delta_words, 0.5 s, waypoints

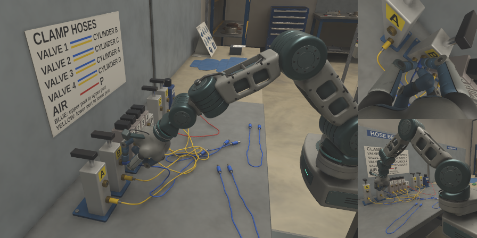R -145 489 645, -60 78 21, 32 -1 95, 5, tips 0 -13 159, 24 0 158, 0 11 157, 23 0 99. Base. Camera 606, 0 46 89, 100 1 0

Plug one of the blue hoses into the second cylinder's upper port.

R right 5 up 1 tipleft 1 close 5t500504498i497500499m500486493r500500500 B500500500
